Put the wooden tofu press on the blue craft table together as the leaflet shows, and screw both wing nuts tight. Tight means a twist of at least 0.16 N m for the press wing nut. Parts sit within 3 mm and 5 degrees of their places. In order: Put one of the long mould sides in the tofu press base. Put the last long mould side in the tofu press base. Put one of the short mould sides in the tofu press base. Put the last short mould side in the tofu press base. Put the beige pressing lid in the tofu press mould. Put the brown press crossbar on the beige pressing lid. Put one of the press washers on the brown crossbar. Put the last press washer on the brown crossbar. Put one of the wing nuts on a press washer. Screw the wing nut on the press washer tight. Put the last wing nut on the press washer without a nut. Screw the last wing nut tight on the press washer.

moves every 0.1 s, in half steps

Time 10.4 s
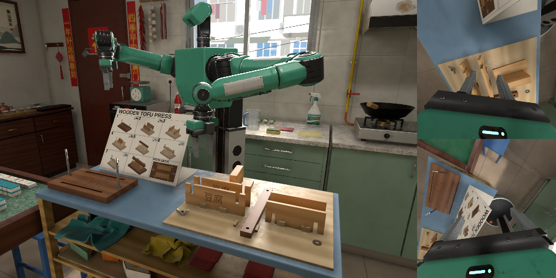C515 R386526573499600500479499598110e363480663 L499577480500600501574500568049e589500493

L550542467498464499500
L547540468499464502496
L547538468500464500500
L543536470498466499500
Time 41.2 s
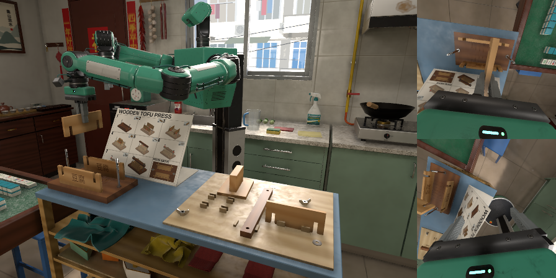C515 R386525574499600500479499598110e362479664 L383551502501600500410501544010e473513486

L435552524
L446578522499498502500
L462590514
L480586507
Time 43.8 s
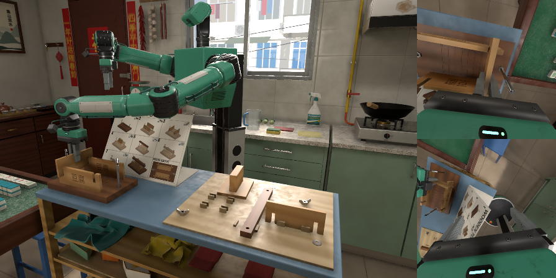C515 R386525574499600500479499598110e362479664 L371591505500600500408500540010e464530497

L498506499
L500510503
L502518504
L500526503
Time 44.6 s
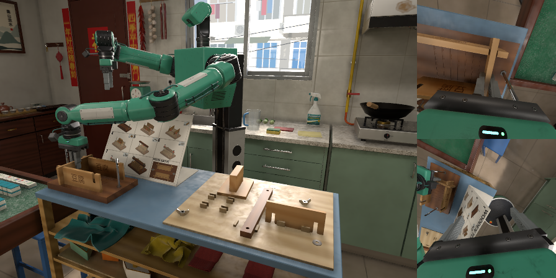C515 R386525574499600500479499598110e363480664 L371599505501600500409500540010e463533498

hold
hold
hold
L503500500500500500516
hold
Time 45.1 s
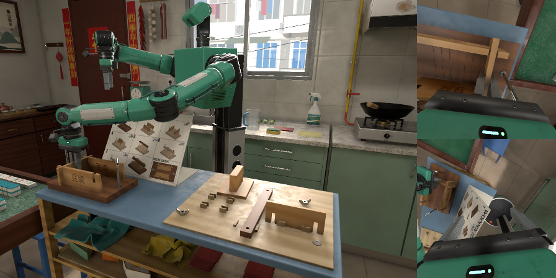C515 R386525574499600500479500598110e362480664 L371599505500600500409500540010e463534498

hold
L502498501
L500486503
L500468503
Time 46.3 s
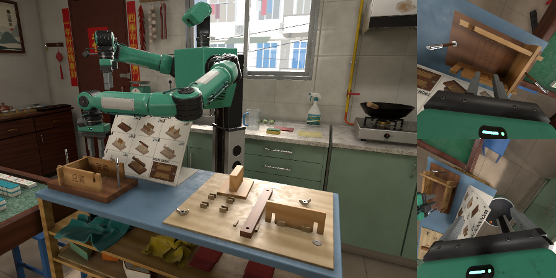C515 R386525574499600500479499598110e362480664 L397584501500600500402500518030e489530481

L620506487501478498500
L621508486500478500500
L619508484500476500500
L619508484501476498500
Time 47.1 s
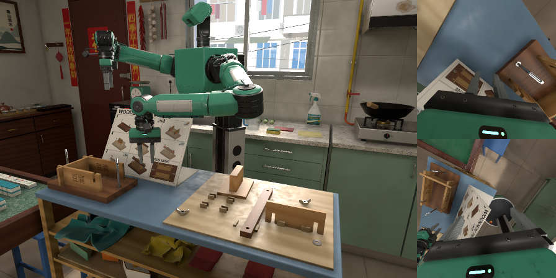C515 R386525574499600500479499598110e362480664 L447588493500600500401500483034e538525474

L609502474501478498500
L605500474500476500500
L604500471500476500500
L608500466498476499500
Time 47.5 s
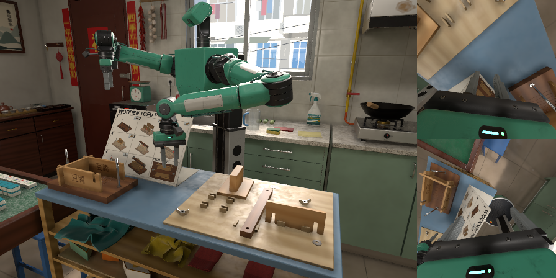C515 R386525574499600500479499598110e362480664 L470589486500600500406500466034e561514478

L607500460500476497500
L603500460501476498500
L600502457500478500500
L603504450500478500500e566448542
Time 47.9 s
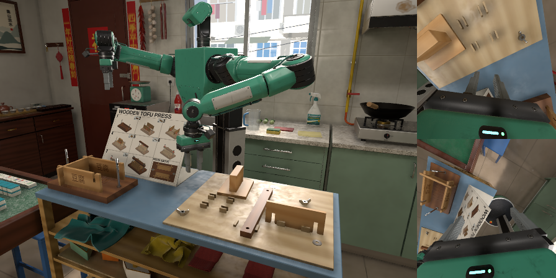C515 R386525574499600500479499598110e362480664 L492589477500600500413500450034e579501486

L604504445500476500504e552454541
L598500443500476500500e544458538
L595502446498478499500
L594504445498476499500
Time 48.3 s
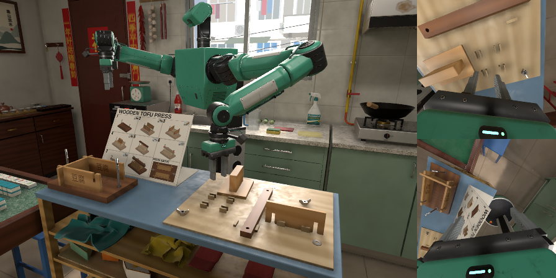C515 R386525574499600500479499598110e362480664 L514590464500600500423500436038e590491495

L592504444500476500500
L590500440500478500500
L590498437498478499500e515490516
L591498436498478499503e513498512
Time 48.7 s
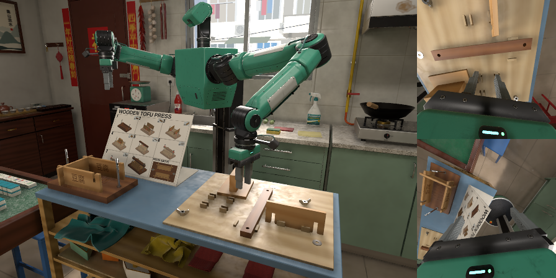C515 R386525574499600500479499598110e362480664 L533591450500600500436501423038e594486500

L592498437500478500500
L594498438500476500496
L593498442498476499497
L592498441498478499500
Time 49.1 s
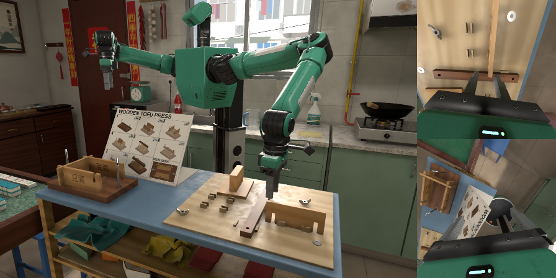C515 R386525574499600500479499598110e362480664 L553591436500600501450501413037e595485501

L579498452498482499500
L555500466498486499500e498518493
L530500483e500514497
L511498496500498500500e496508495
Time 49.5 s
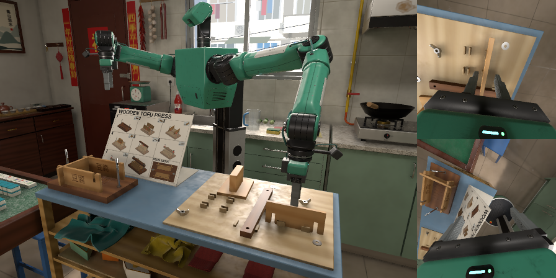C515 R386525574499600501479499598110e362480664 L565592427500600500459501409038e595487501

hold
hold
hold
hold
hold
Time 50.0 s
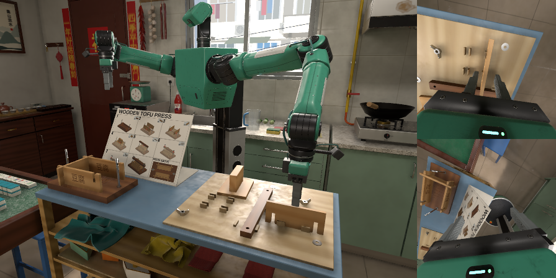C515 R386525574499600500479499598110e362480664 L566592427500600501459501409038e595487500

L499498504
hold
L499498504
hold
hold
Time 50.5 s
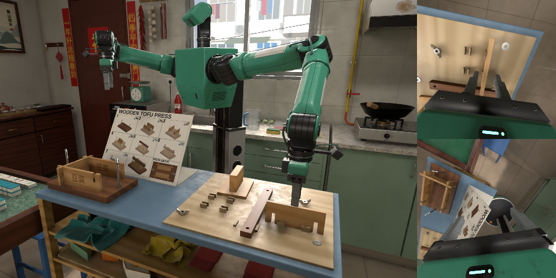C515 R386525574499600500479499598110e362480664 L565592428501600501459501409038e595487500

L502510504497498500500
L501524506
L501540506
L499548502
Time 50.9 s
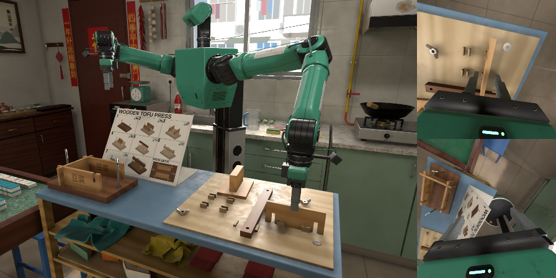C515 R386525574499600500479499598110e362480664 L565596428500600500460500408038e594488499

L500542500
L500528503
L502512504
hold
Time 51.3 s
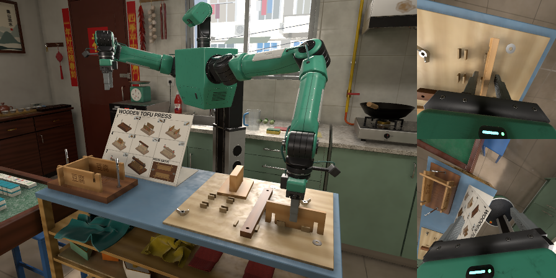C515 R386525574499600501479499598110e362480664 L565605428500600500460500408038e591491496

hold
L500496503500500500463
hold
hold
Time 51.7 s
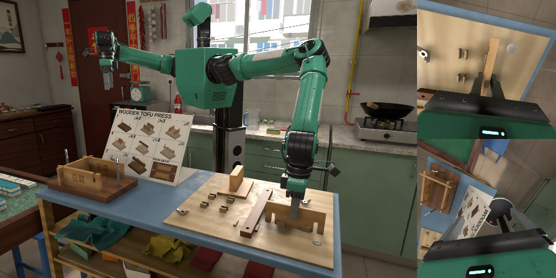C515 R386525574499600500479499598110e362480664 L565604428500600500460500408010e591491496

hold
L500494503
L498482503
L495462504499502502500
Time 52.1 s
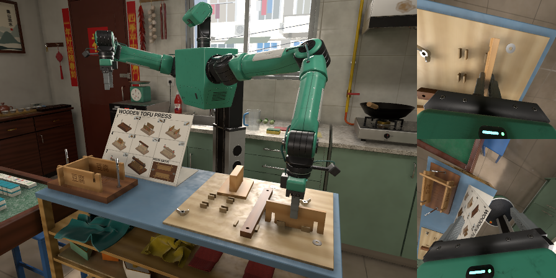C515 R386525574499600501479499598110e362480664 L565603428500600500460500408010e592490497

L490432507499508502500
L479412512499516502500e524476528
L462424521500522500500e517484520
L444450528500526500500e507490510
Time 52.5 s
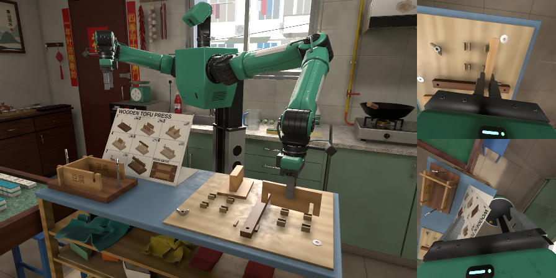C515 R386525574499600500479499598110e362480664 L560588430500600499451499413010e597485502

L423468532500528500500e498498499
L408474536500528500500e493502492
L402476541500528500500e491508488
L400474543502526501500
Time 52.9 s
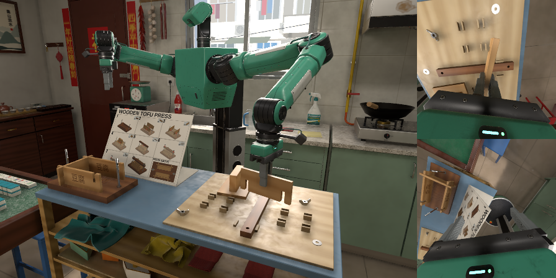C515 R386525574499600501479499598110e362480664 L542583438500600499433500425010e596485502

L400474543502526501500
L402478541500528500500
L401480538500528500500
L401480536500526500500
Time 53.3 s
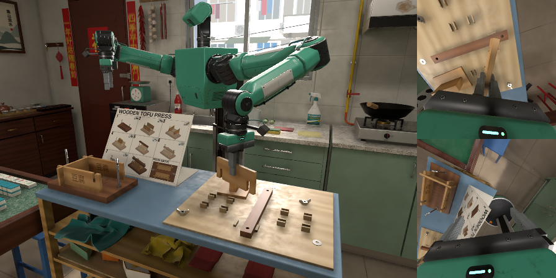C515 R386525574499600500479499598110e362480664 L523578445500600499421500439010e591489496

L401478536502526501500
L400476537502528501500
L400476540499528502500
L399476542499526502500
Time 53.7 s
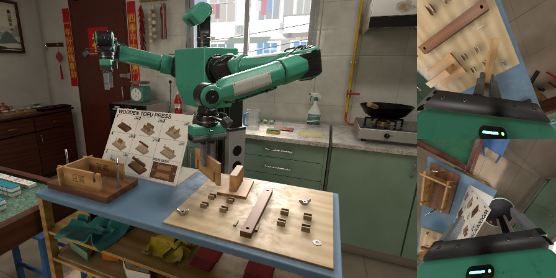C515 R386525574499600501479499598110e362480664 L499574454500600500409500458010e583497489

L400474543500526500500
L400474543500528500500
L400476543500528500500
L399476544500526500500
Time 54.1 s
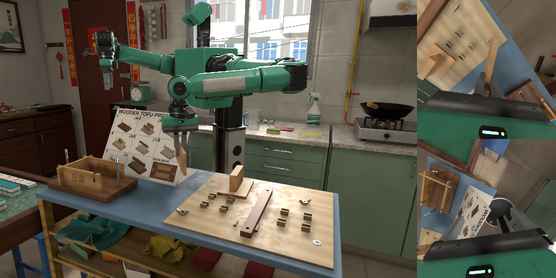C515 R386525574499600501479499598110e362480664 L477569463500600500403500478010e569507480

L399476542500526500500e405544464
L398474539499526502500e401534468
L396476539499528502500
L393480542500528500500
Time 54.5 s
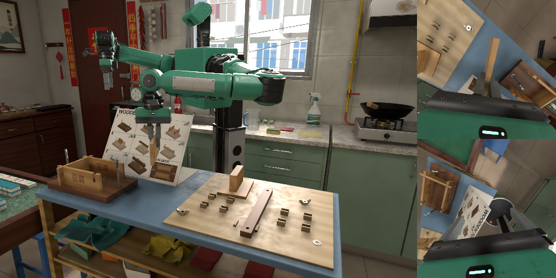C515 R386525574499600500479499598110e362480664 L455564471500600500400500498010e548516474

L394480545500526500500
L398478546499526502500
L402478541499526502500
L407478538500528500500
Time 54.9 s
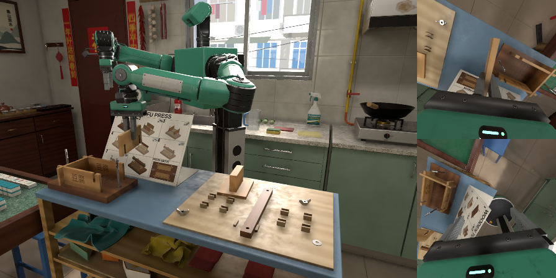C515 R386525574499600501479499598110e362480664 L432560480500600500402500518010e524521472

L418482533500532500500
L426490529499532502500
L430512527499522502500
L432534527502512501500
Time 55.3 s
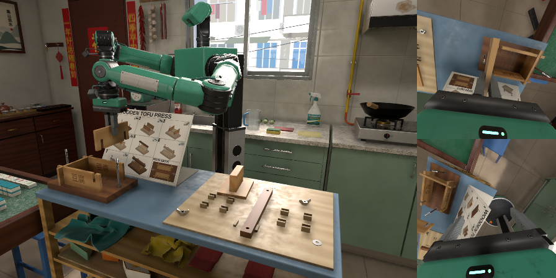C515 R386525574499600500479499598110e362479663 L415559486500600500407500538010e506522474

L451560518
L474576508499502502500
L492566501
L500544503
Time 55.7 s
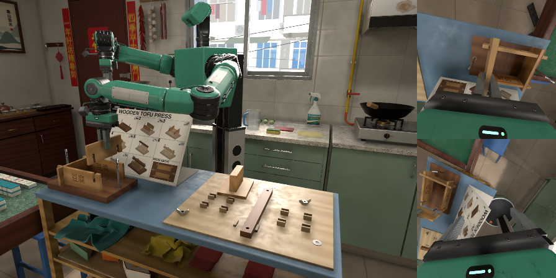C515 R386525574499600500479499598110e362480664 L408573489500600500408500540010e500528477

L502518504
L500504503
hold
hold
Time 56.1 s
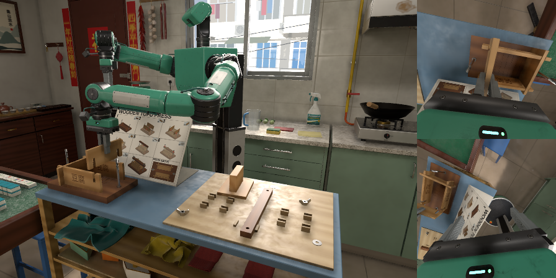C515 R386525574499600500479499598110e362479664 L408576489499600500408500540010e500530477

L501510506
L501526508
L502538507
L502542504
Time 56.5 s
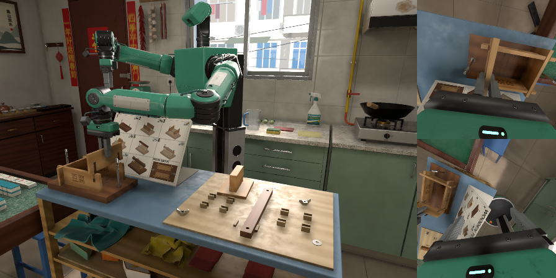C515 R386525574499600500479499598110e362480664 L408582489500600500408500540010e500532478

L500542503
L502538501e495508504
L502528504
L502516504
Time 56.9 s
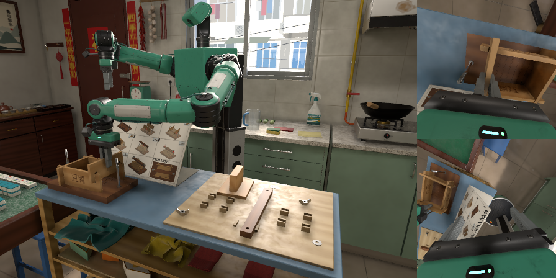C515 R386525574499600500479499598110e362480664 L408590489500600500408500540010e500534479

L502508504
L501504498
L500504500
L500510503
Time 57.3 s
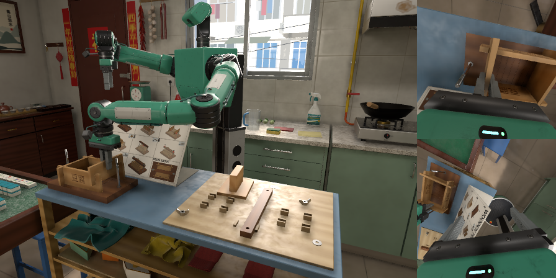C515 R386525574499600500479499598110e363480664 L408592489499600500408499540010e501535479

L500518503
L500524503
L500524503
L502522504
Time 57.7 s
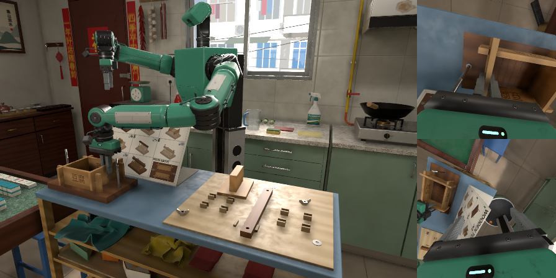C515 R386525574499600500479499598110e362480664 L407597489500600500408500540010e500537480

L502516504
L502508504
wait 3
L500498503
hold
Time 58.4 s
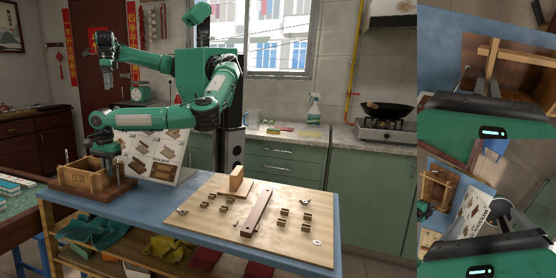C515 R386525574499600500479499598110e362480664 L407599489500600500408500540010e500538480

hold
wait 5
L500498503500500500516
hold
hold
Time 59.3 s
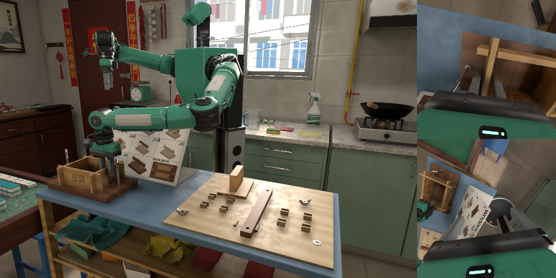C515 R386525574499600500479499598110e362480664 L407599490500600500408500540026e500538480

hold
L502494501
L504482501
L506462502
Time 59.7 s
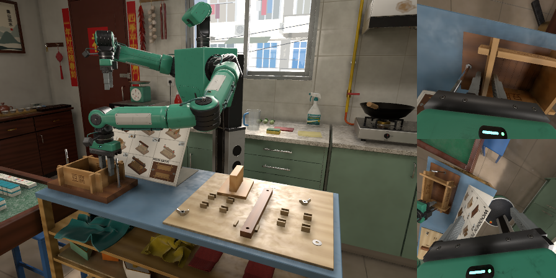C515 R386525574499600500479499598110e363480664 L408597489500600500408500540026e500537480

L505430504
L510406503
L525404504
L548420506501498498506
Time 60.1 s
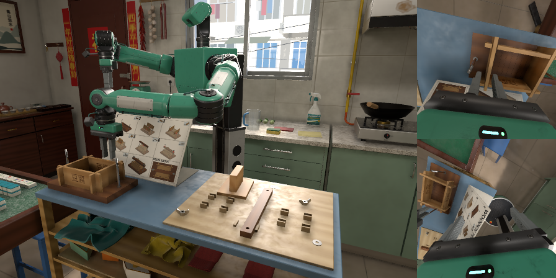C515 R386525574499600500479499598110e362480664 L411579490499600500408500540029e503531477

L574448505
L592476507500498497503
L602498507
L607510508500498500503
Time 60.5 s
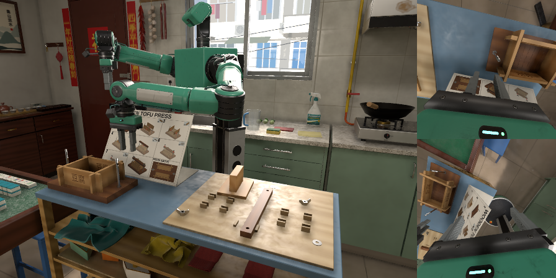C515 R386525574499600500479499598110e363480664 L431575490500600499408500539038e520527473

L609516504
L610518503501498498503
L609518504501498498500
L607518508501498498504
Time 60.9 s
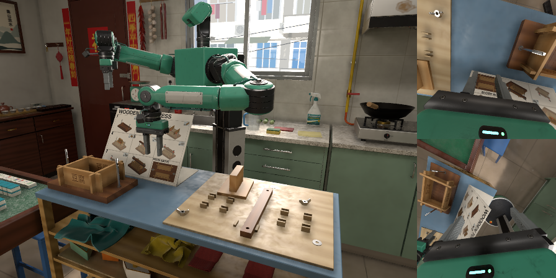C515 R386525574499600500479499598110e362480664 L455579491500600499407500537045e543522474

L606514509500498500500
L603512510500498500503
L601512508
L600514507501498498504
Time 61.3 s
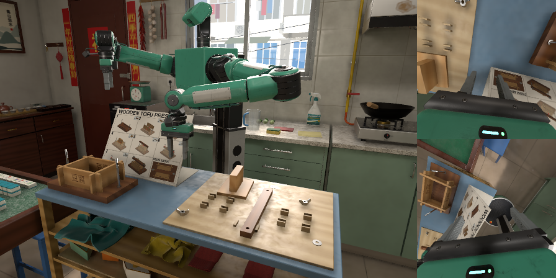C515 R386525574499600500479499598110e362480664 L477582492500600499407500536052e565512479

L599516504
L600516503500498500503
L599516504
L600514507501498498503e561436548
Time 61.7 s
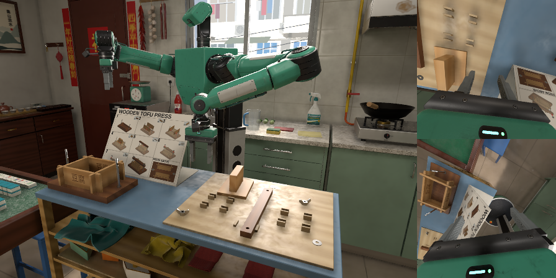C515 R386525574499600500479499598110e362480664 L499586492500600500406500535058e582496488

L604514505
L606514505500498500503
L604514508
L591510508
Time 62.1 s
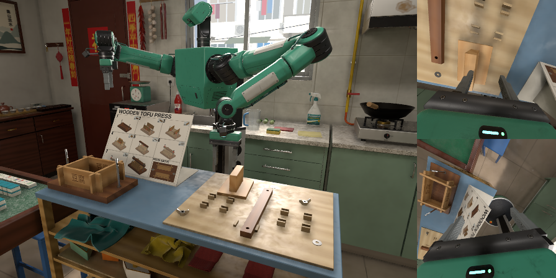C515 R386525574499600500479499598110e362480664 L521590492500600500406500534061e594481501

L571506506
L548504503
L523502502
L506498502498500499505
